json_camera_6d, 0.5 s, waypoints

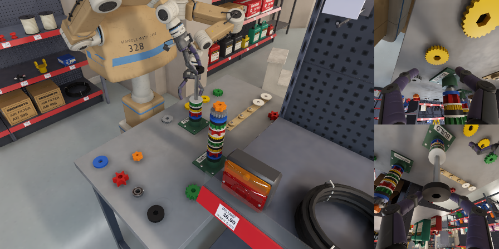R 41 -233 971, 48 74 47, 25 -63 74, 52, tips 0 -35 146, 0 34 146. L 15 -140 1245, -9 98 19, 99 11 -10, 74, tips 0 46 146, 0 -45 147. Base. Camera 754, 1 -76 -65
{"right": {"position": [0.041, -0.233, 0.971], "rotation": [-0.841, 0.236, 0.487, 0.252, -0.626, 0.739], "gripper": 0.052, "thumb": [0.000, -0.035, 0.146], "index": [0.000, 0.034, 0.146]}, "left": {"position": [0.015, -0.140, 1.245], "rotation": [0.121, -0.175, 0.977, 0.989, 0.110, -0.103], "gripper": 0.074, "thumb": [0.000, 0.046, 0.146], "index": [0.000, -0.045, 0.147]}, "base": [0.000, 0.000, 0.000]}

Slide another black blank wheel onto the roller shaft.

{"right": {"position": [0.041, -0.224, 0.978], "rotation": [-0.841, 0.236, 0.487, 0.251, -0.626, 0.738], "gripper": 0.038, "thumb": [0.000, -0.026, 0.144], "index": [0.000, 0.021, 0.144]}, "left": {"position": [0.015, -0.140, 1.245], "rotation": [0.122, -0.176, 0.977, 0.989, 0.110, -0.103], "gripper": 0.074, "thumb": [0.000, 0.045, 0.146], "index": [0.000, -0.045, 0.147]}, "base": [0.000, 0.000, 0.000]}
